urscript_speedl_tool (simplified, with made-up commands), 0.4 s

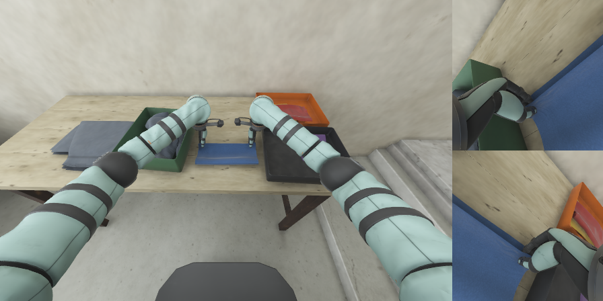R 109 494 444, -6 92 -39, 15 40 90, 0, tips 13 34 104, 18 46 105, 3 47 105. L -103 494 444, -4 91 -40, 16 -39 -91, 0, tips 13 -34 103, 17 -46 104, 3 -48 104. Base. Head 0 40. Camera 1322, 0 77 64, 100 0 0

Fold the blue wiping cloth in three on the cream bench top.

right: speedl(in_tool([0.001, -0.001, -0.003, 0.00, 0.00, 0.00]), a=5)
right: rq_move(255)
right: set_thumb([0.000, 0.000, 0.000])
right: set_index([0.000, 0.000, 0.000])
right: set_middle([0.000, 0.000, 0.000])
left: speedl(in_tool([-0.002, 0.001, -0.003, 0.00, 0.00, 0.00]), a=5)
left: rq_move(255)
left: set_thumb([0.000, 0.000, 0.000])
left: set_index([0.000, 0.000, 0.000])
left: set_middle([0.000, 0.000, 0.000])
set_base([0.000, 0.000, 0.000])
set_head([0.00, 0.00])
